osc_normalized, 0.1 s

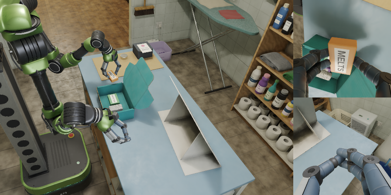R 355 -618 244, 54 -54 -65, -71 -71 0, 0, tips 0 -2 144, 12 -2 143, -12 -2 143. L 466 -49 122, -6 -25 -97, 97 20 -11, 39, tips 0 27 144, 12 -29 146, -12 -29 146. Base. Camera 162 -1158 1025, 32 65 -69, 92 -40 6

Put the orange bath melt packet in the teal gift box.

[0.000, 0.000, 0.000, 0.000, 0.000, 0.000, 1.00, 0.000, 0.000, 0.000, 0.000, 0.000, 0.000, 0.000, 0.000, 0.000, -0.033, -0.168, -0.001, -0.015, 0.006, -0.099, 0.62, 0.000, 0.000, 0.000, 0.000, 0.000, 0.000, 0.000, 0.000, 0.000, 0.000, 0.000, 0.000]
